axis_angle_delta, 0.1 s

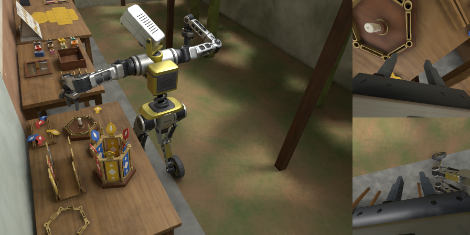R 345 -436 296, 0 0 -100, -100 9 0, 39. L 181 520 115, -1 2 -100, 88 48 0, 64. Base. Camera -1370 711 1233, 65 -42 -63, -50 -86 5

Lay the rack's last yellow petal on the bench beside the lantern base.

right position: 0.0 0.0 0.0
left position: -1.2 2.8 0.0; rotation: 0.19 0.20 -0.96 9.4
base: 0.0 0.0 0.0
